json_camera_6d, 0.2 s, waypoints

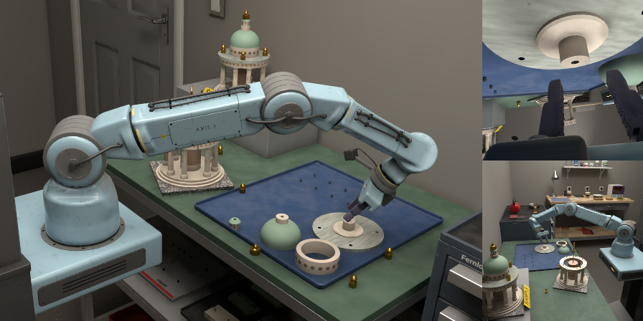R 256 107 1395, -59 63 50, -32 38 -87, 41. Camera 729, 5 -91 -42
{"arm": {"position": [0.256, 0.107, 1.395], "rotation": [0.737, 0.676, 0.019, -0.324, 0.378, -0.867], "gripper": 0.041}}

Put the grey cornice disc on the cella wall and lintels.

{"arm": {"position": [0.256, 0.121, 1.401], "rotation": [0.737, 0.675, 0.019, -0.324, 0.378, -0.867], "gripper": 0.041}}
